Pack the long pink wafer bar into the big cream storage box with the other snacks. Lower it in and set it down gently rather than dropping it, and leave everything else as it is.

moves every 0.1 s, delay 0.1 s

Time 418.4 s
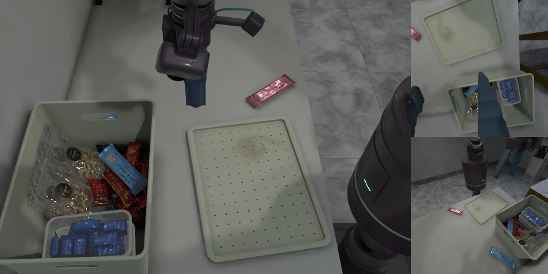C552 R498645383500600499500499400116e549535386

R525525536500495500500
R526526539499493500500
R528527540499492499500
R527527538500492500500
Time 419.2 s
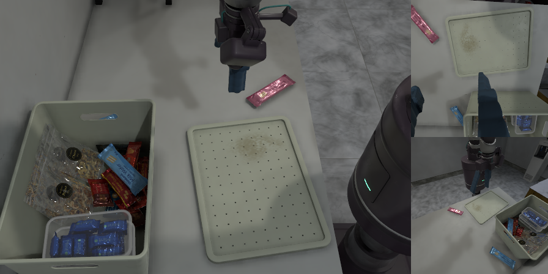C552 R520670415501600497523497403116e558546416

R526527537500492499500
R527526535501492500483
R527526536501492500500
R527525537500491500493
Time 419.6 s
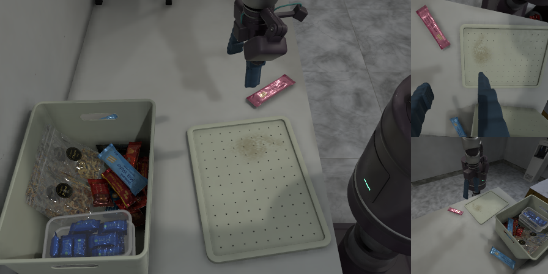C552 R531683431502600496535496406099e563555431

R526525540500491500500
R526526540501492500493
R526527538501492499500
R527527538501491499493
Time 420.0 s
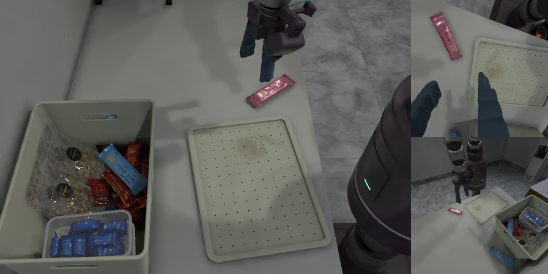C552 R542695449503600495547494412085e571566448

R527526538501491500500
R527526539502491500500
R524527537502493500500
R523533532502494500500
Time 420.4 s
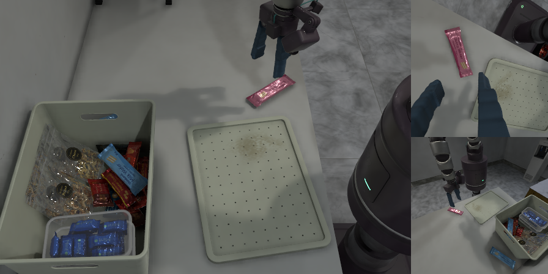C552 R553707465503600494558493419078e580578461

R518537524502496500500
R511537517502498500500
R505532510
R501523504503499500500
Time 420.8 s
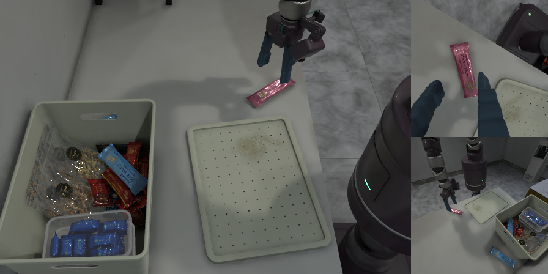C552 R559724473503600493561493421078e581592468

R499513500
R499504499502500500500
hold
hold
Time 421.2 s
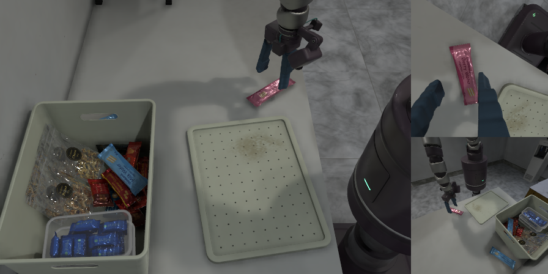C552 R559728473504600495562494421078e578595468

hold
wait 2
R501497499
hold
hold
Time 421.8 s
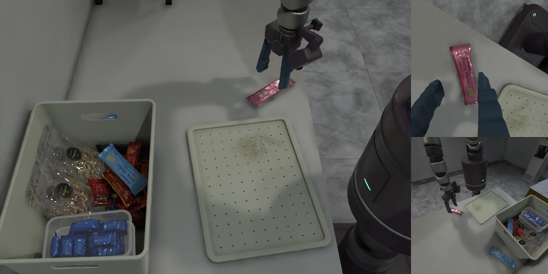C552 R559727473503600495561494421078e578594468

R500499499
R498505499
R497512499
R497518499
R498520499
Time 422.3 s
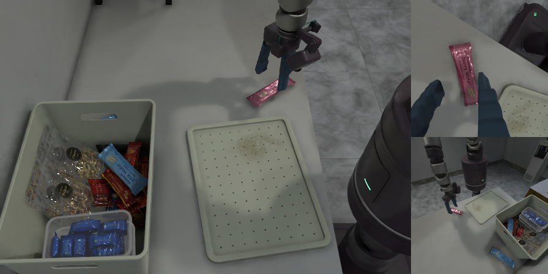C552 R558731473503600495562494421078e576599469

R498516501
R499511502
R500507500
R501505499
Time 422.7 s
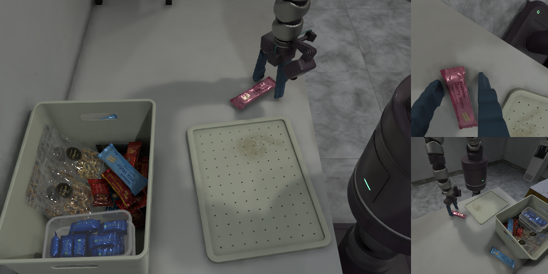C552 R557739473503600495561494421078e573605469

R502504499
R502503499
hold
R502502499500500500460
